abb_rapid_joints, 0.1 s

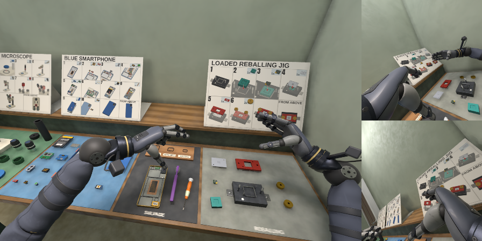R joints 22 20 10 97 99 -55 8, 589 -198 1008, 13 99 -6, 90 -10 42, 96, tips 15 -12 123, 21 106 124, 4 106 125, -13 107 122, -28 104 102. L joints 25 39 -18 124 70 -48 4, 501 81 965, 26 -63 -73, -61 47 -63, 96, tips 15 12 123, 23 -106 124, 6 -106 125, -10 -40 66, -21 -39 60. Torso joints 595. Base. Camera 138 12 1326, 82 11 -56, 14 -99 0
T_ROB_R: MoveAbsJ [22.1,19.6,9.7,97.0,98.7,-55.3,8.5], vmax, fine, tool0;
T_ROB_R: g_MoveTo 96.0;
T_ROB_R: Set_thumb [15.0,-12.0,123.1];
T_ROB_R: Set_index [21.1,105.6,124.2];
T_ROB_R: Set_middle [3.9,106.2,125.3];
T_ROB_R: Set_ring [-12.5,106.7,121.6];
T_ROB_R: Set_little [-28.1,104.4,102.2];
T_ROB_L: MoveAbsJ [24.6,38.9,-18.2,124.4,70.0,-47.9,3.8], vmax, fine, tool0;
T_ROB_L: g_MoveTo 96.0;
T_ROB_L: Set_thumb [15.1,12.3,123.0];
T_ROB_L: Set_index [23.3,-105.6,124.3];
T_ROB_L: Set_middle [6.0,-106.1,125.3];
T_ROB_L: Set_ring [-9.7,-40.0,65.9];
T_ROB_L: Set_little [-21.0,-39.3,59.5];
Set_torso [594.9];
Set_base [0.0,0.0,0.0];

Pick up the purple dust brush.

T_ROB_R: MoveAbsJ [22.1,19.6,9.7,97.0,98.7,-55.4,8.6], vmax, fine, tool0;
T_ROB_L: MoveAbsJ [33.1,43.5,-28.9,120.9,78.8,-49.6,-12.2], vmax, fine, tool0;
T_ROB_L: Set_thumb [15.0,11.9,123.1];
T_ROB_L: Set_index [23.1,-105.6,124.3];
T_ROB_L: Set_ring [-9.7,-40.0,65.6];
T_ROB_L: Set_little [-20.8,-39.3,59.5];
Set_base [0.1,0.0,0.0];
